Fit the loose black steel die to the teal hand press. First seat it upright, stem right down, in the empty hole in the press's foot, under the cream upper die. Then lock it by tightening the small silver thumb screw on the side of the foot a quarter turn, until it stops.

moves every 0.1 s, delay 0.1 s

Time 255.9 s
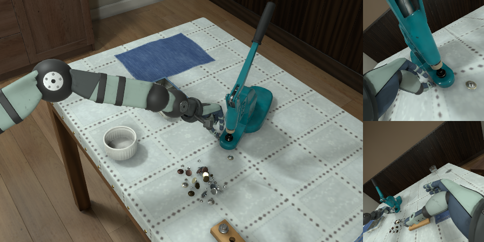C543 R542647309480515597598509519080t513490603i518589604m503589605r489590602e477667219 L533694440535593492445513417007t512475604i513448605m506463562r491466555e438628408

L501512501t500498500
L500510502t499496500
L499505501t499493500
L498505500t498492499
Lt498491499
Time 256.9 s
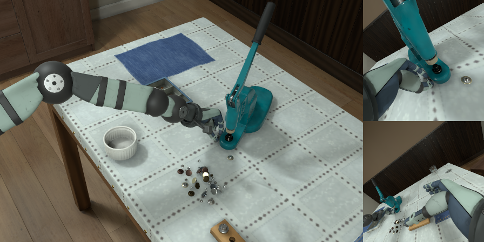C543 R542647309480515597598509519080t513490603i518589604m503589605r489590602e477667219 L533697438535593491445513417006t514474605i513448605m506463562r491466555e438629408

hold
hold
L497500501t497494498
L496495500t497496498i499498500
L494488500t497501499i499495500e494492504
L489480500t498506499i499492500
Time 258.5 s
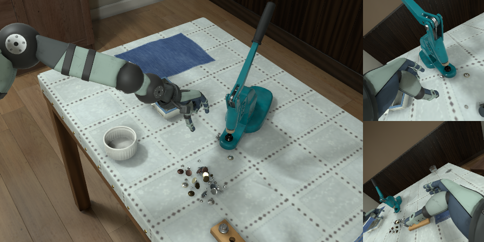C543 R542648309480515597598510519080t513490603i518589604m503589605r489590602e477667219 L519679434535593491445513417041t513497604i512425605m506463562r491466555e424610412

hold
hold
hold
hold
hold
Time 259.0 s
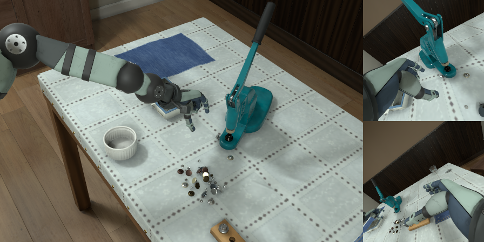C543 R542648309480515597598510519080t513490603i518589604m503589605r489590602e477667219 L519678434535593491445513417041t513497604i512425605m506463562r491466555e424610412

hold
hold
hold
hold
hold
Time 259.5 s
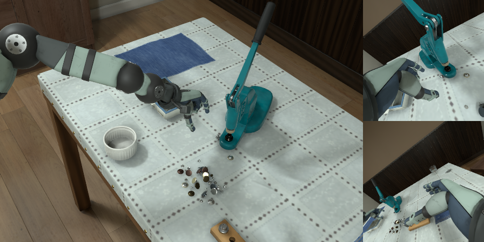C543 R542648309480515597598510519080t513490603i518589604m503589605r489590602e477667219 L519678434535593491445513417041t513497604i512425605m506463562r491466555e424610412

hold
hold
hold
hold
hold
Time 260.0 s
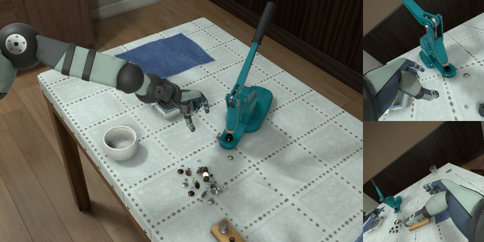C543 R542648309480515597598510519080t513490603i518589604m503589605r489590602e477667219 L519678434535593491445513417041t513497604i512425605m506463562r491466555e424610412

done
